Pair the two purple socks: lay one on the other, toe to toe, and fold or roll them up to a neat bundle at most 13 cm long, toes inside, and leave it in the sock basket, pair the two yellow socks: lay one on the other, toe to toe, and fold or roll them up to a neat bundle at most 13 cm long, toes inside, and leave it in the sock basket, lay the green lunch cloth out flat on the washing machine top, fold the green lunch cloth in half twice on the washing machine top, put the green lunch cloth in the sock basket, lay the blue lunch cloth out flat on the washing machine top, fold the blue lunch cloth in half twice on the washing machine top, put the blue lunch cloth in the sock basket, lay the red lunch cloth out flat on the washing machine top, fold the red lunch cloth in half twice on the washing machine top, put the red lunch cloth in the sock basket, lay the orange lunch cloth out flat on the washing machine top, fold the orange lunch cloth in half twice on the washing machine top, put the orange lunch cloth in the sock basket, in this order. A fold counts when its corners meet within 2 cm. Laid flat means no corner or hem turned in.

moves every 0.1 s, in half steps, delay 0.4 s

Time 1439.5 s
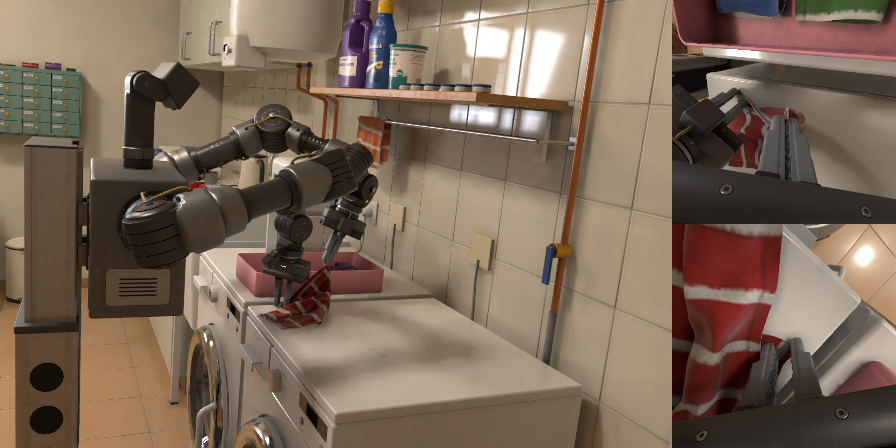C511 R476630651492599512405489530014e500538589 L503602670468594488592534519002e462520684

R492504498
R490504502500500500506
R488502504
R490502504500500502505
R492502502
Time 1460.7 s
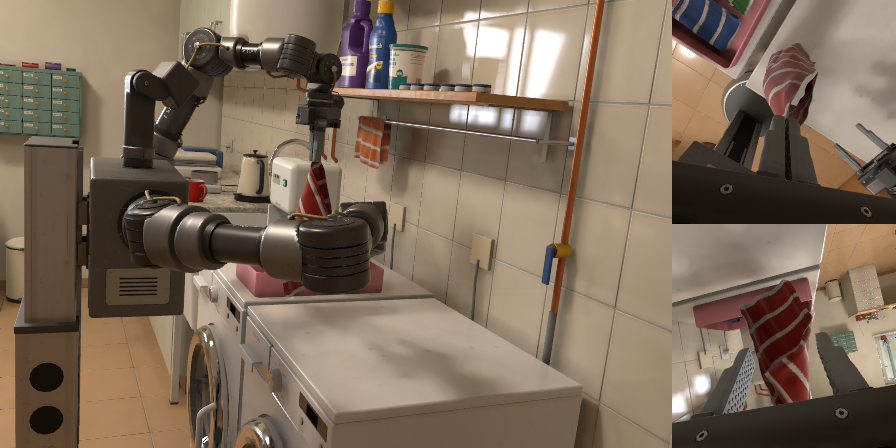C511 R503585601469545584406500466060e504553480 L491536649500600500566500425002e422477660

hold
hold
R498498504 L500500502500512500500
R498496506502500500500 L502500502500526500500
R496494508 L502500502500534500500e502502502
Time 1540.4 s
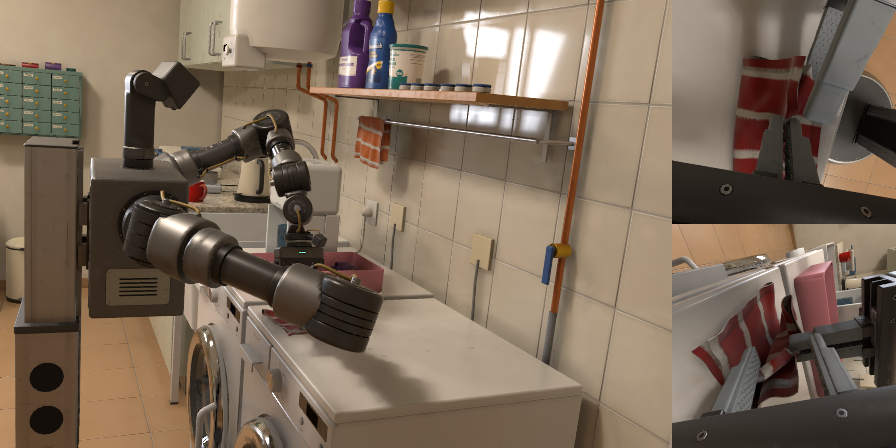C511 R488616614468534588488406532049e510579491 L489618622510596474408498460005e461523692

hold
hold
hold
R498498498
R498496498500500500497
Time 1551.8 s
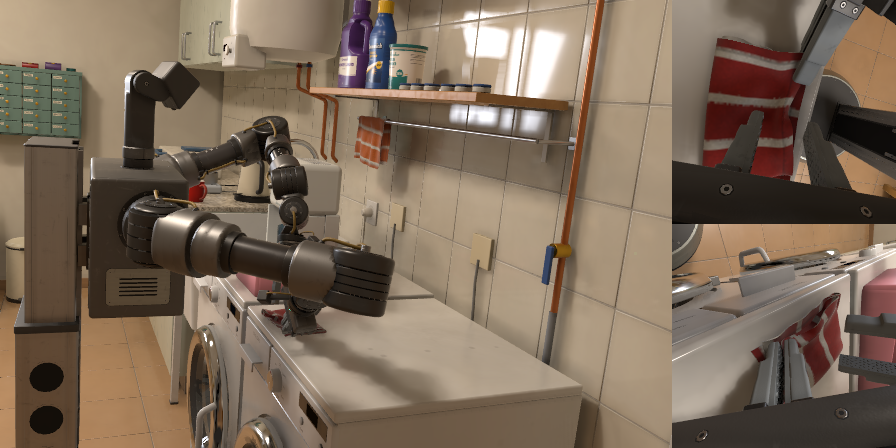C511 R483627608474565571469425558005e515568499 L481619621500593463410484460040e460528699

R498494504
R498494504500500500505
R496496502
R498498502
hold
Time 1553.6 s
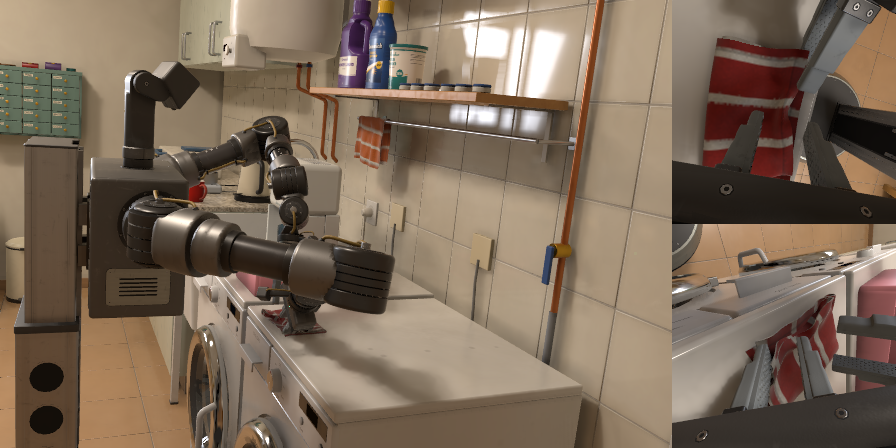C511 R482626607474565571469425558025e515567498 L481619621500593463410484460040e460528699

R500500490
R500500490
R502500492
R504500492
R504500490
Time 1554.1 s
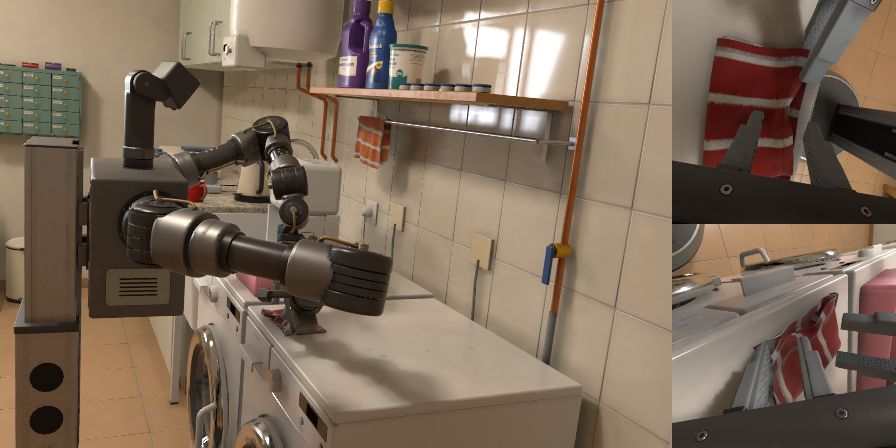C511 R483626605474565571469425558025e514567496 L481619621500593463410484460040e460528699

R504496488500500498500
R504494488500498496500
R506490490498496496500
R506488490498494494500
R508486488498494494500
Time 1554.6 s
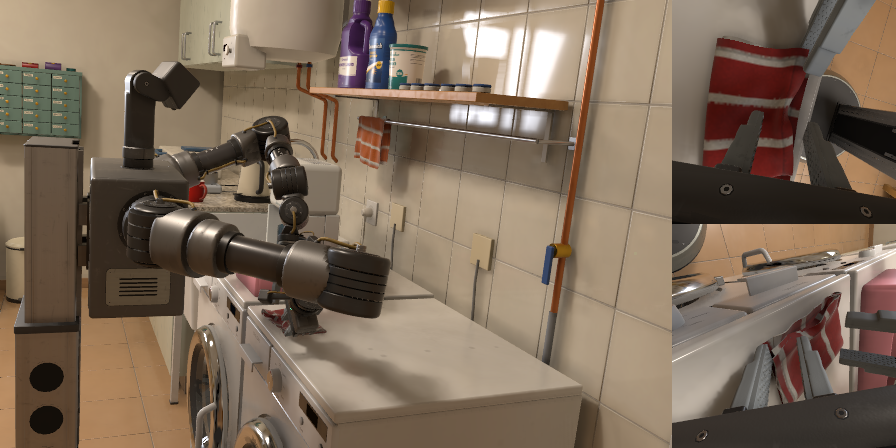C511 R484626603474566571469425558025e512567493 L481619621500593463410484460040e460528699

R506486488500494494500
R504488492500496494500
R502492496
R502496498498498498500
hold
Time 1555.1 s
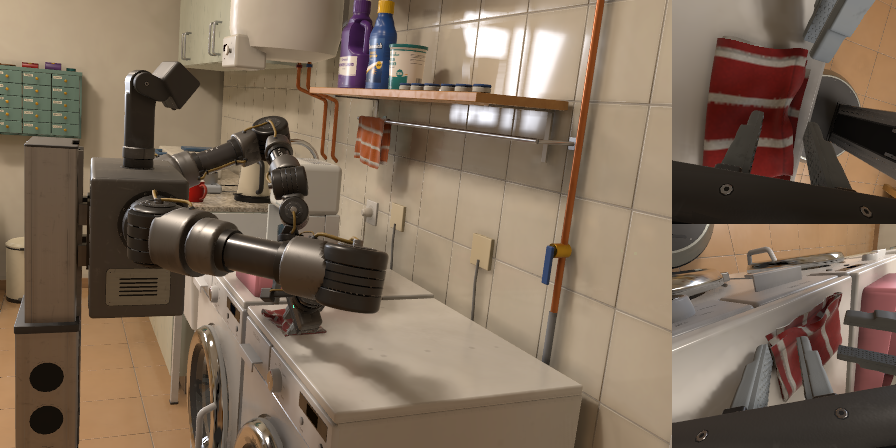C511 R485623600474567569464427558025e511564491 L481619621500593463410484460040e460528699

hold
hold
L500502498502500500500
L500506498506500498500
L502512496512500494500
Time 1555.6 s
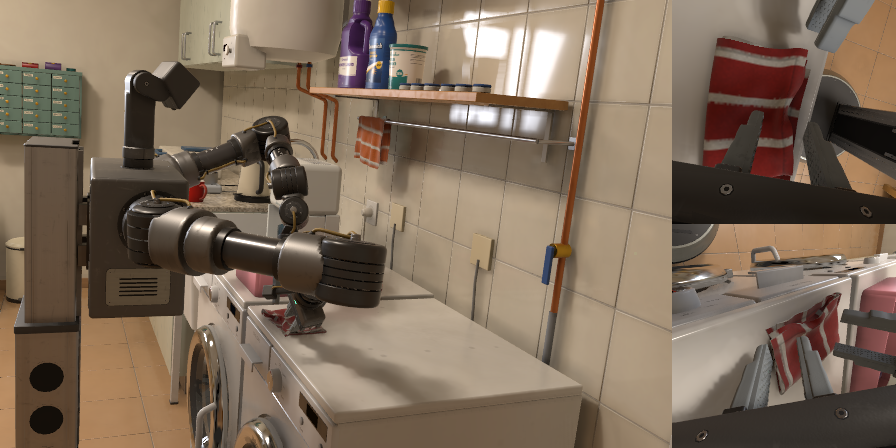C511 R486621599475568568461428557025e511562490 L481619621500593463410484460040e460528699

L502514494516500492500
L500518492518502492500
L500518492518502492500
L500518494514500494500
L500516496510500496497
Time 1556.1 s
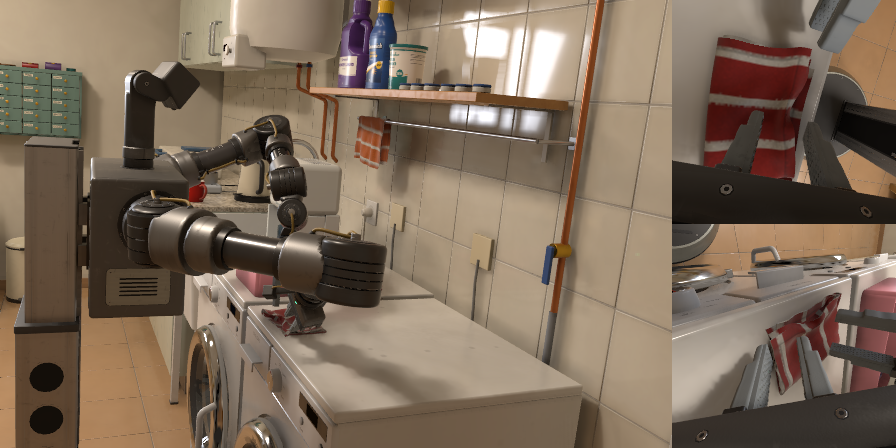C511 R486621599474568568461428557025e511562490 L481621620503595470409490459040e462526694

L500516498
L500514500502500498496
L500514502
L500512500
L500510500
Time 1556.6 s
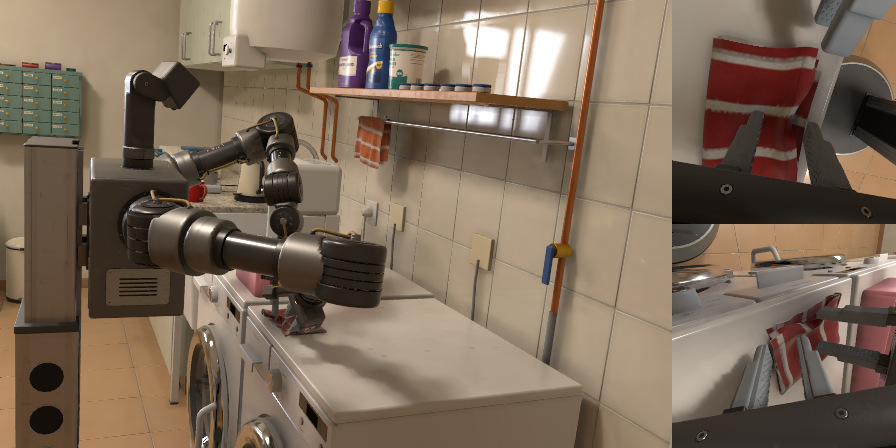C511 R486621599474568568461428557025e511562490 L481626619507598480409498459037e465525684

L500506500
hold
hold
L500500500500500500491
hold
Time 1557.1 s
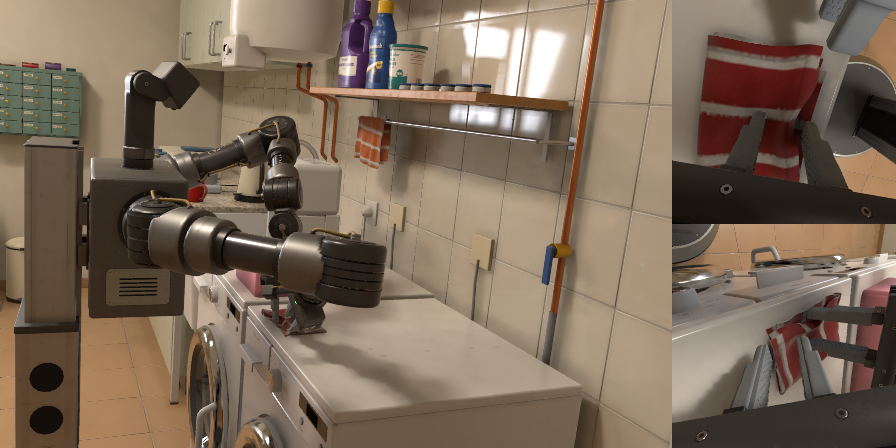C511 R486621599474568568461428557025e511562490 L481628619507598481409499459036e466527684

hold
hold
L500500500500500500494
hold
L500500500500500500493
hold
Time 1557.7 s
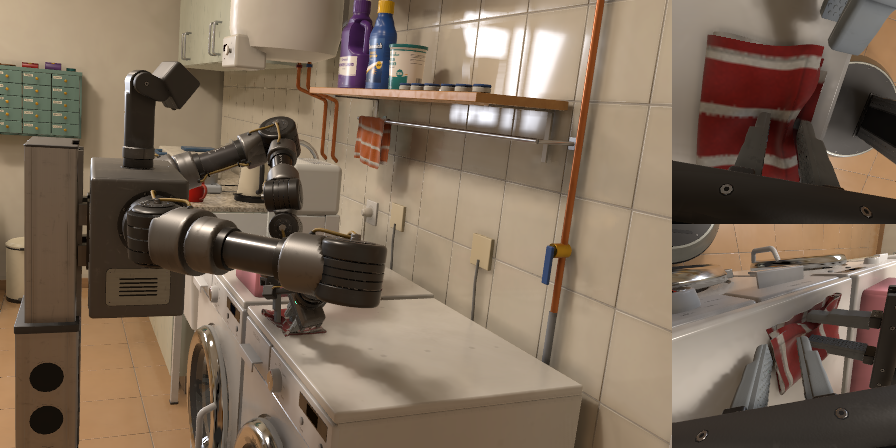C511 R486621599474568568461428557025e511562490 L481629619507598481409499459027e466527684

L498498500500500500495
hold
L500500500500500500497
hold
L500500500
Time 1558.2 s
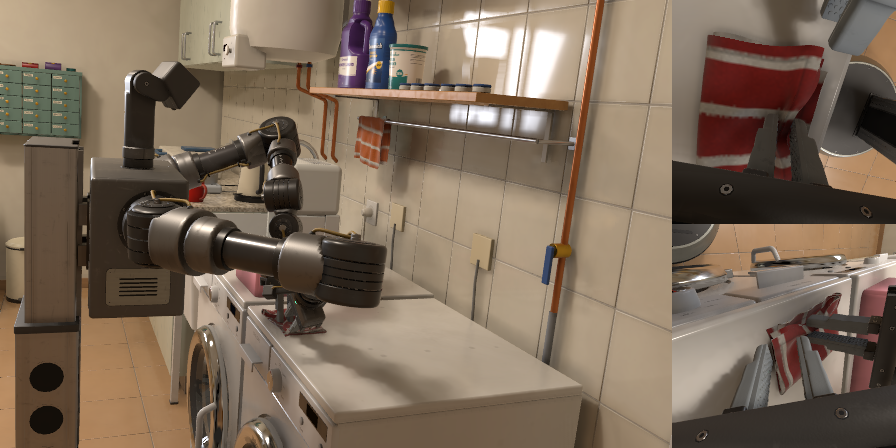C511 R486621599474568568461428557025e511562490 L481629619507598481409499459008e466527684

hold
hold
L500500500500500500490
hold
hold
hold
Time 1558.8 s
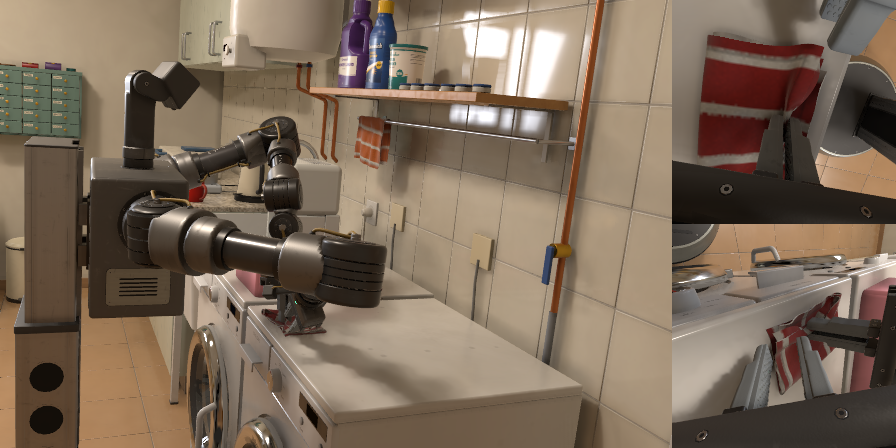C511 R486621599474568568461428557025e511562490 L481629619507598481409499459005e466527684

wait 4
L498498502
L498496502
L498494504
L498494504
L498496506
L498498506
L498500506
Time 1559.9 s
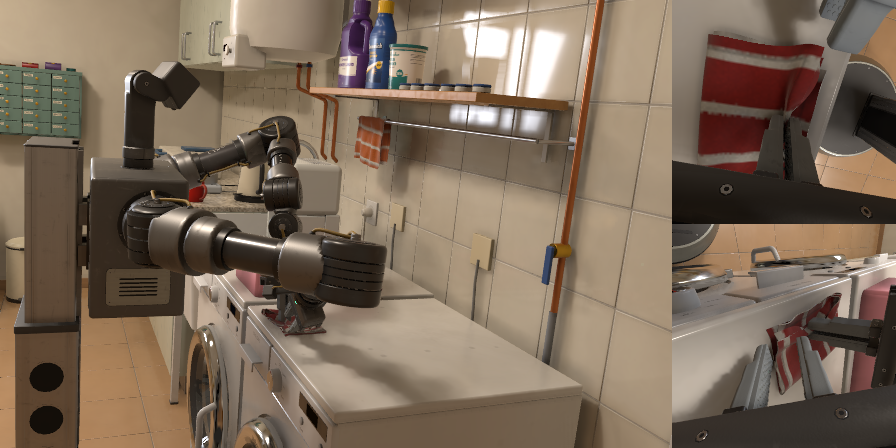C511 R486621599474568568461428557025e511562490 L481628619507598481409499459004e466527684

L498500506
L498500506
L496500506
hold
hold
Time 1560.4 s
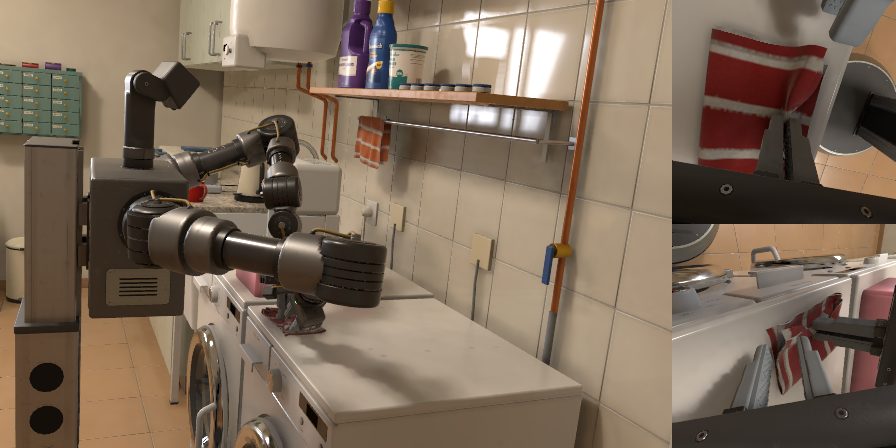C511 R486621599474568568461428557025e511562490 L481627621507598481409499459004e465527686

L500498502
hold
hold
hold
L500500500498500502500
L498500498498500504510
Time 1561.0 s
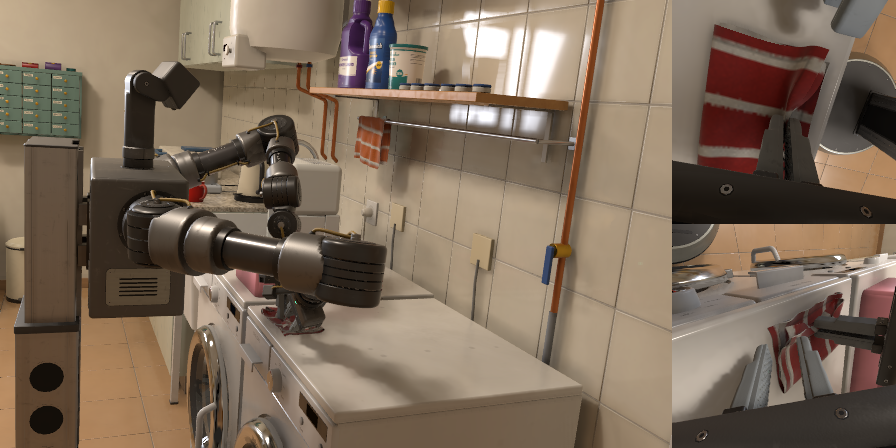C511 R486621599474568568461428557025e511562490 L480627622507598481409499459004e465526687

L498500498498500508503
L496500500496500510504
L498498500496500510500
L498498500496500508508
L494498498498500508500
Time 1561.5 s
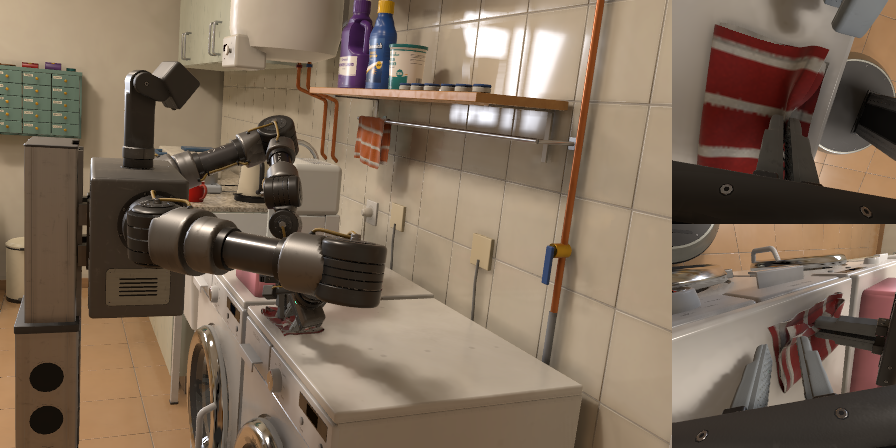C511 R486621599474568568461428557025e511562490 L480627621505598480409496459014e465527687

L492500496498500506508
L490498494498500506500
L490498494498500506507
L488496496498500506500
L488496496498500504508e498496500
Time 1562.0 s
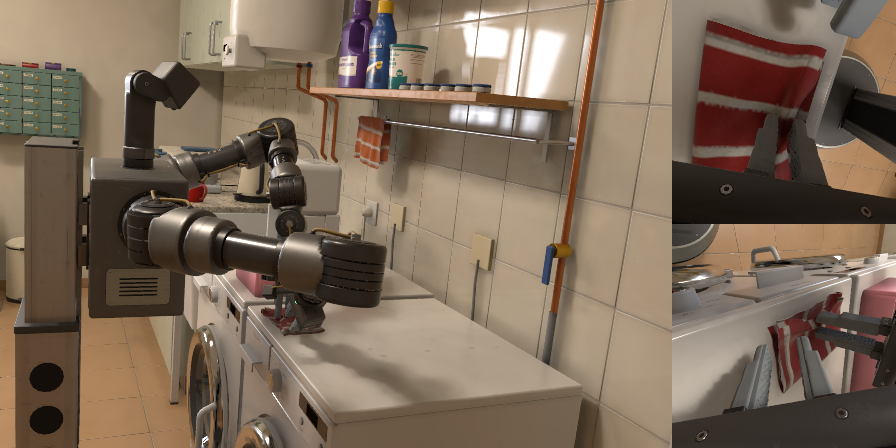C511 R486621599474568568461428557025e511562490 L479627621497597477409488459021e465529689

L490496496498500504500e498494500
L492498496
L494500498
hold
L498498500
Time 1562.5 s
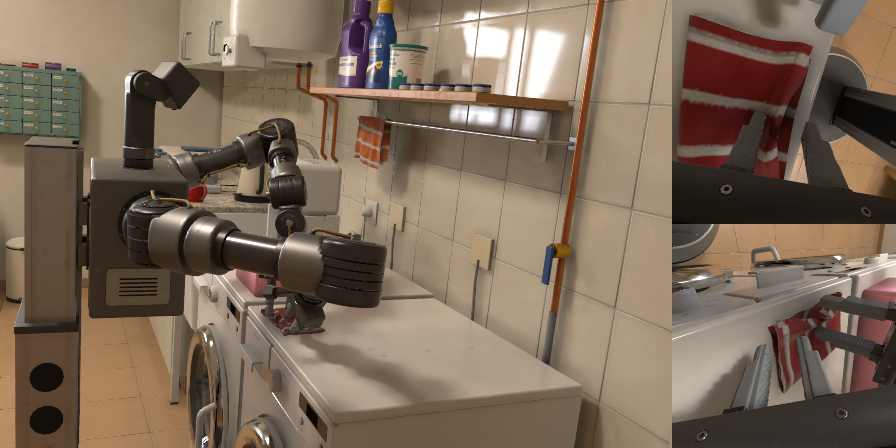C511 R486621599474568568461428557025e511562490 L476626620493597475410483460036e465528689

hold
L500494500
L500490502
L502482504
L504476506
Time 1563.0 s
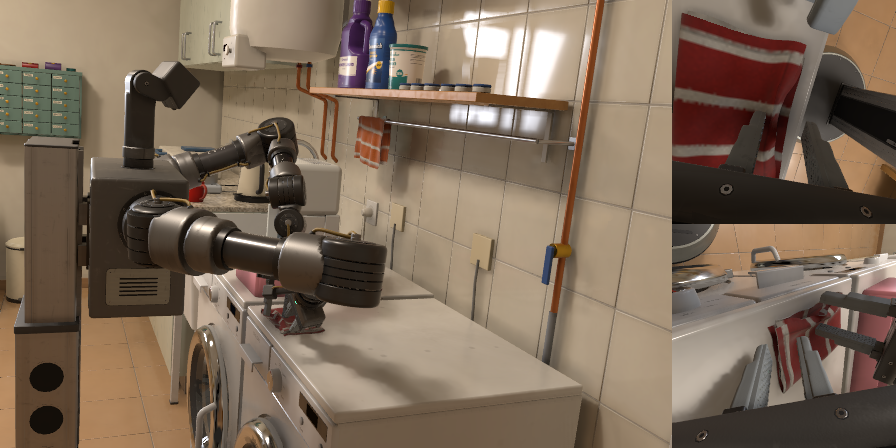C511 R486621599474568568461428557025e511562490 L476626619493597475410483460036e465528689

L506472506
L506472508
L506474506
L504476506
L504480504
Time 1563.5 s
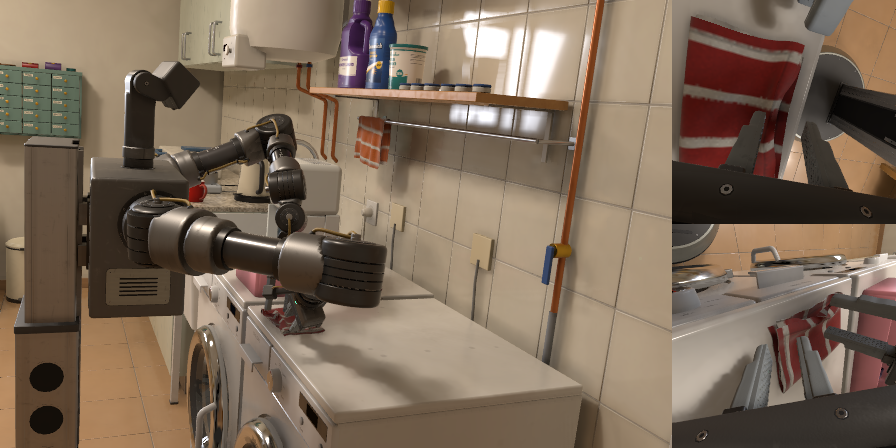C511 R486621599474568568461428557025e511562490 L476622620493597475410483460036e463526690

L502486504
hold
hold
hold
R500498502500498498500 L502500500500500500497
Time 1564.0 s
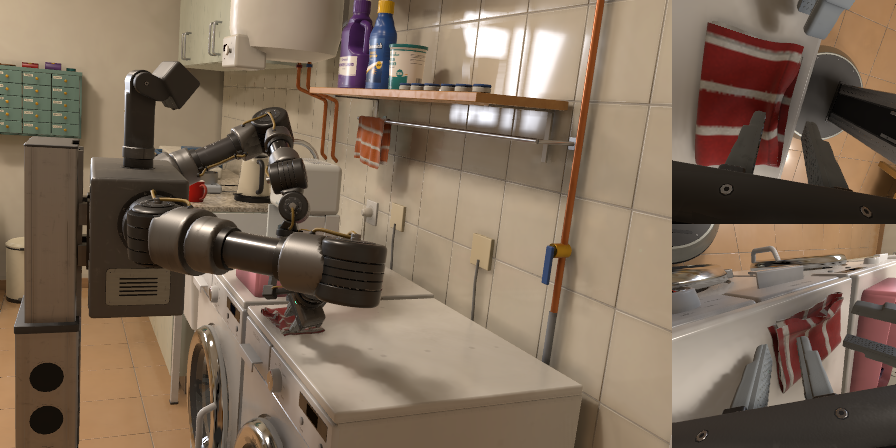C511 R486621599474568568461428557025e511562490 L477616622493597475410483460036e460521692

R502498502500496494500 L502500502
R504496504498492490500 L500500506500502498500
R504496506496488488497e510480520 L500502508502502498497
R506494508496486484500 L502502510
R508494508496482480500 L504502510502500498500
R510494508494480478500 L504502512502502496500
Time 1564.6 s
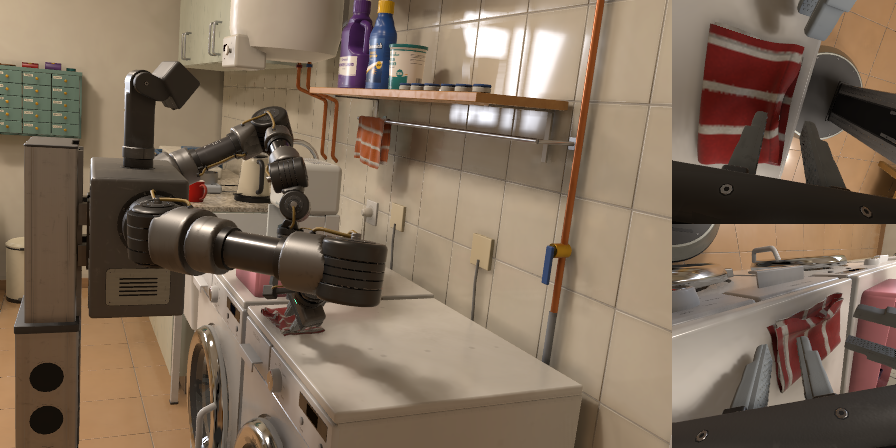C511 R486621599475569568458429557025e512561491 L478616622493597475410483460033e460521692

R510494510494478478500 L504504514504502496497
R510494510492476476500 L504504516504502496500
R510494512492474474500 L504504516504502496500
R510496512492474476500e510460548 L504504516504502496500
R508496512492476478497e508462548 L504504518504502496496
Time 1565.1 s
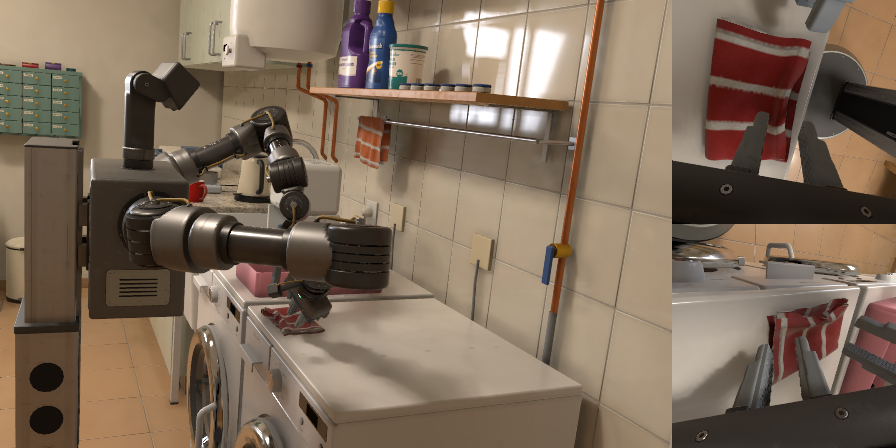C511 R488620601477576561439440552022e515555499 L479616625495597477409486461027e459521693

R508498510492476478500 L504506518504502496500
R508500508492476480500 L504506518504502496500
R508500510492476482500 L506506518504502496500
R506502510490474484500 L506504518504502494496
R506504512490472484500 L506506518504502494500
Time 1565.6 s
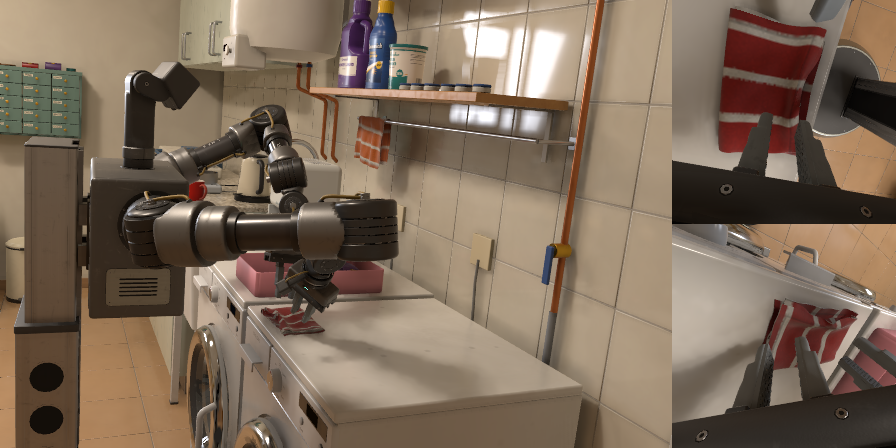C511 R490619604480583552420456541022e517548508 L480617628497598480408490462023e459520693

R504504512490470482500 L504506516502502496500
R504504512490468482497 L504506514502502496500
R504504514490466482500 L504506514504502496497e498494500
R506504514488466482500 L504506514504502498500e498494498
R506506514488466482500 L504506512502502498500
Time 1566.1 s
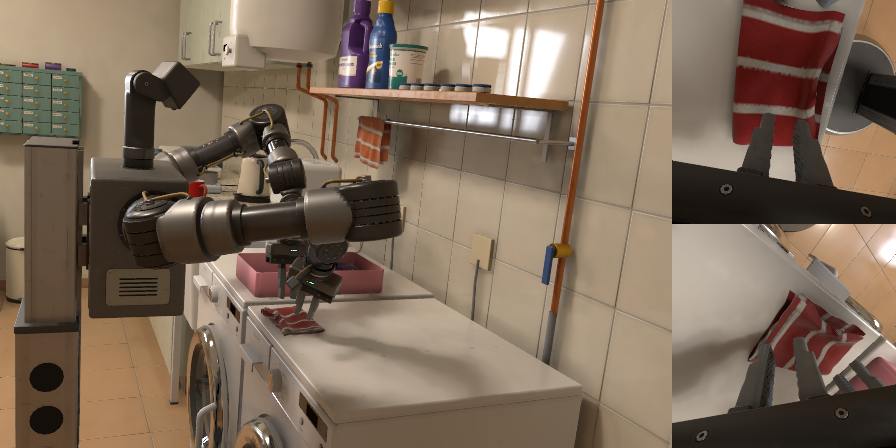C511 R492619606484590540406473521019e518541521 L481619633502599484407496464019e458520695

R504506514488466484500 L502506510502502498500
R504506514490468486497 L502506508502502498496
R504506512490472486500 L500506506
R504506510492474488500e488480548 L500506502
R504506510492476490500 L500506502
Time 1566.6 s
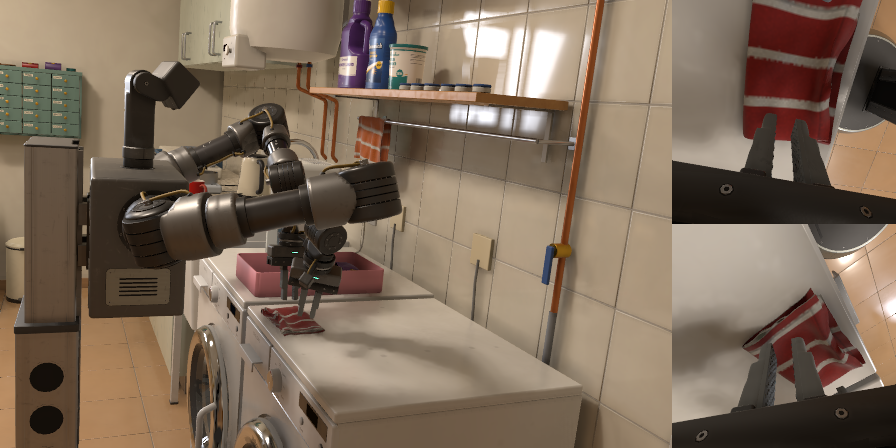C511 R494621610488596527401489494016e518536536 L482621637504599486406499465016e457520696

R504506510494480492500 L500506500
R502506506496486494500 L500506500
R500506504498492496500 L500508500
R502506502 L500508500
R500506502 L500508500500500498500
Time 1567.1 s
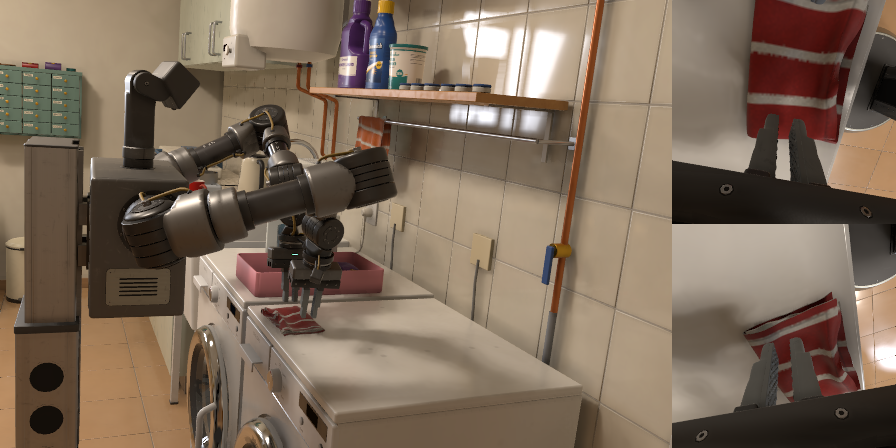C511 R495622612492598517404497472013e516532545 L483622638504599487406499466012e458521696

R500506500
hold
R500500500
hold
hold
